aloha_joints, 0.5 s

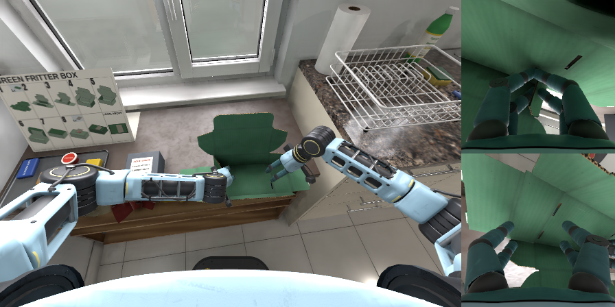R joints 32 49 -54 102 59 -72 -77, 452 -185 792, 12 23 -97, -49 86 14, 72, tips 19 -44 131, 19 44 132, -19 46 131, -19 -45 131. L joints 52 26 -99 103 13 -72 28, 446 34 764, 59 -5 -81, -29 92 -27, 0, tips 17 0 128, 19 -9 130, -19 -6 132, -19 6 129. Torso joints 711. Base. Head 0 56. Camera 119 2 1400, 56 0 -83, 0 -100 0
[0.912, 0.449, -1.729, 1.790, 0.220, -1.264, 0.494, 0.00, 0.017, 0.000, 0.128, 0.019, -0.009, 0.130, -0.019, -0.006, 0.132, -0.019, 0.006, 0.129, 0.564, 0.847, -0.936, 1.789, 1.030, -1.256, -1.335, 0.65, 0.019, -0.044, 0.131, 0.019, 0.044, 0.132, -0.019, 0.046, 0.131, -0.019, -0.045, 0.131, 0.711, 0.000, 0.000, 0.000, 0.000, 0.979]

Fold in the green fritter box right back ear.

[0.898, 0.429, -1.745, 1.742, 0.223, -1.241, 0.485, 0.00, 0.018, -0.018, 0.117, 0.019, 0.025, 0.108, -0.019, 0.027, 0.107, -0.019, -0.024, 0.109, 0.633, 0.822, -0.852, 1.356, 1.469, -1.171, -2.480, 0.40, 0.019, -0.029, 0.131, 0.019, 0.030, 0.132, -0.019, 0.032, 0.131, -0.019, -0.030, 0.131, 0.709, 0.000, 0.000, 0.000, -0.001, 0.979]
